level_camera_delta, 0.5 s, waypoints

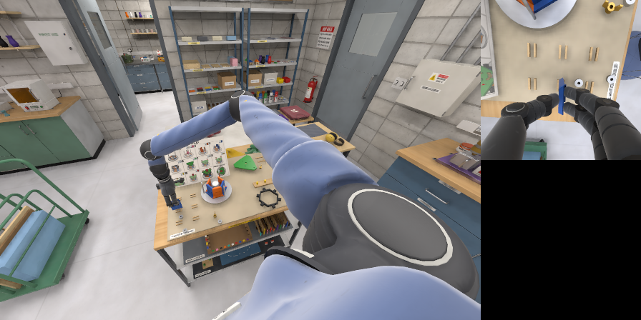R -377 772 543, 0 100 1, 31 1 -95, 5, tips 0 -13 176, 15 13 178, -15 14 177. Base. Camera 1748, 0 65 76, 100 0 0

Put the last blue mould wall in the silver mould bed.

R510394510500511500495t500514494i500488495m500490496 B500500500
